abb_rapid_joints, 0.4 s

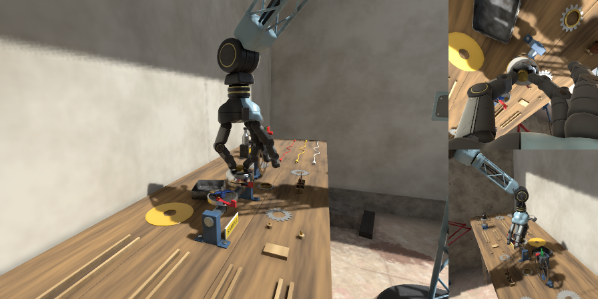R joints -14 55 -48 99 52 51 125, 710 -225 138, 0 0 -100, -100 4 0, 19, tips 0 -23 175, 30 95 176, 0 20 178, -30 95 176. Torso joints 582. Camera 897 352 303, -23 -95 -21, -97 24 -3
MoveAbsJ [-14.1,55.0,-48.2,99.1,51.5,51.0,125.2], vmax, fine, tool0;
g_MoveTo 18.8;
Set_thumb [0.0,-22.6,175.3];
Set_index [30.3,94.9,175.9];
Set_middle [0.0,19.6,177.5];
Set_ring [-30.3,95.0,175.9];
Set_torso [581.7];

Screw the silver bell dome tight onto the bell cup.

MoveAbsJ [-14.3,55.1,-48.4,99.1,51.4,50.9,125.7], vmax, fine, tool0;
g_MoveTo 22.0;
Set_thumb [0.0,-24.4,175.7];
Set_index [30.3,94.5,176.1];
Set_middle [0.0,21.2,177.7];
Set_ring [-30.3,94.6,176.1];
